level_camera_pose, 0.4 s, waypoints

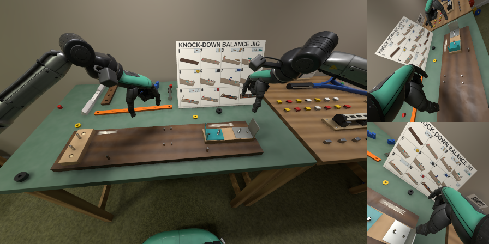R 244 286 392, 0 100 0, -8 0 100, 56, tips 15 -1 125, 15 95 126, 6 44 75, -10 40 66, -21 39 60. L -122 286 344, 0 100 0, -78 0 -63, 53, tips 15 0 125, 15 -91 126, 6 -44 74, -10 -40 66, -21 -39 60. Base. Head -5 38. Camera 434, 1 72 70, 100 -1 0
R561572348500600500492500600056t500500500i500500500m500500500r500500500l500500500 L470571336500600500422500437053t500500500i500500500m500500500r500500500l500500500 B500500500 E500500

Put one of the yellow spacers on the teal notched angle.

R546572353500600500491500600048t500505499i500492495r500500499l500500499 L445571338500600500435500424040t500490490i500507490l500500499
